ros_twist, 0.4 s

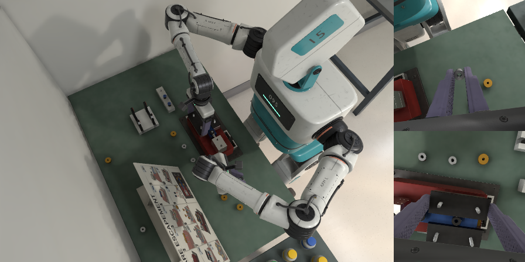R 346 -168 935, 9 0 -100, -1 -100 0, 104. L 340 132 980, -51 15 -85, 28 96 0, 18. Base. Camera 633 356 2118, -20 -37 -91, -87 50 -1

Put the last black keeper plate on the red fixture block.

right_twist: {linear: {x: 0.000, y: 0.000, z: -0.002}, angular: {x: 0.00, y: 0.00, z: 0.00}}
right_gripper: {position: 0.094}
left_twist: {linear: {x: 0.001, y: 0.000, z: 0.001}, angular: {x: 0.00, y: 0.00, z: 0.00}}
left_gripper: {position: 0.000}
cmd_vel: {linear: {x: 0.000, y: 0.000}, angular: {z: 0.000}}
